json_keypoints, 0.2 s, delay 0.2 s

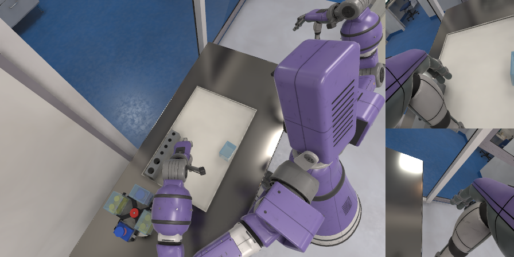R 323 -517 283, 0 -1 -100, 96 -27 0, 96, tips 15 -12 123, 21 106 124, 4 106 125, -12 107 122. L 396 190 173, -5 -3 -100, -68 73 1, 86, tips 15 4 125, 23 -97 126, 7 -98 126, -10 -41 66. Base. Camera 150 319 1030, 34 -25 -91, -76 -65 -11
{"right": {"points": [322.6, -516.5, 402.5, 266.9, -501.7, 282.4, 378.7, -532.5, 282.7], "thumb": [15.0, -12.0, 123.1], "index": [21.1, 105.7, 124.2], "middle": [4.0, 106.2, 125.3], "ring": [-12.5, 106.7, 121.6]}, "left": {"points": [401.9, 193.5, 293.2, 359.5, 228.6, 174.0, 432.2, 150.9, 172.8], "thumb": [15.2, 4.2, 124.6], "index": [23.2, -96.9, 125.5], "middle": [6.5, -97.5, 125.5], "ring": [-9.8, -40.6, 65.7]}, "base": [0.0, 0.0, 0.000]}

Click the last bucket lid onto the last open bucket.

{"right": {"points": [322.5, -516.6, 402.7, 266.9, -501.8, 282.5, 378.7, -532.5, 282.9], "thumb": [14.9, -11.9, 123.1], "index": [21.1, 105.6, 124.3], "middle": [3.9, 106.2, 125.3], "ring": [-12.6, 106.7, 121.6]}, "left": {"points": [344.9, 89.0, 255.4, 329.5, 140.2, 135.6, 356.1, 37.3, 135.3], "thumb": [15.3, 4.4, 124.6], "index": [23.2, -97.1, 125.5], "middle": [6.5, -97.7, 125.5], "ring": [-9.9, -40.8, 65.6]}}
